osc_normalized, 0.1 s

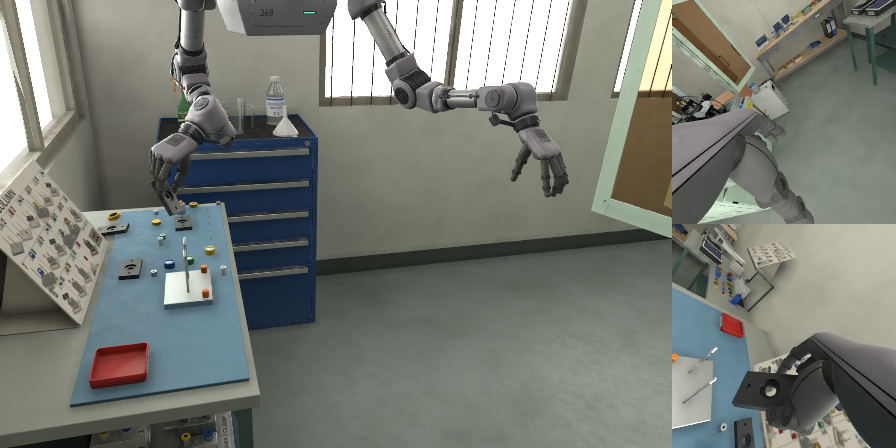R 187 -383 242, -3 -34 -94, 59 -76 26, 28, tips 15 16 124, 23 73 126, 5 45 63, -12 43 56, -28 40 51. L 592 425 266, 0 0 -100, -100 0 0, 96, tips 15 12 123, 26 -105 124, 5 -106 125, -16 -106 122, -40 -102 103. Base. Camera 1429 -627 703, -79 46 -41, 49 87 3

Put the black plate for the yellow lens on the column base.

[0.028, 0.008, -0.002, 0.040, -0.076, -0.072, 0.72, 0.000, 0.000, 0.000, 0.000, 0.000, 0.000, 0.000, 0.000, 0.000, 0.000, 0.000, 0.000, 0.000, 0.000, 0.000, 0.000, 0.000, 0.000, 0.000, 0.000, 0.000, -1.00, 0.000, 0.000, 0.000, 0.000, 0.000, 0.000, 0.000, 0.000, 0.000, 0.000, 0.000, 0.000, 0.000, 0.000, 0.000, 0.000, 0.000, 0.000]
